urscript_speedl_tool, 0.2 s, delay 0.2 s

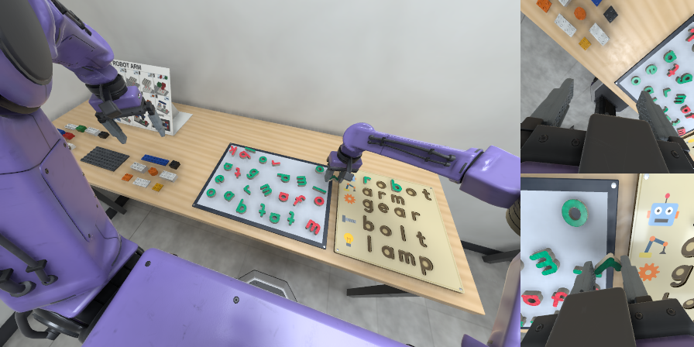R 280 547 375, 0 100 1, 99 1 -11, 39. L -337 334 382, 0 100 0, 96 0 28, 94. Base. Camera 603, 0 81 59, 100 0 0

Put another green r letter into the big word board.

speedl(in_tool([-0.102, 0.227, 0.005, 0.03, 0.00, -0.93]), a=5) # right
rq_move(158) # right
speedl(in_tool([0.000, 0.000, 0.000, 0.00, 0.00, 0.00]), a=5) # left
rq_move(0) # left
set_base([0.000, 0.000, 0.00])
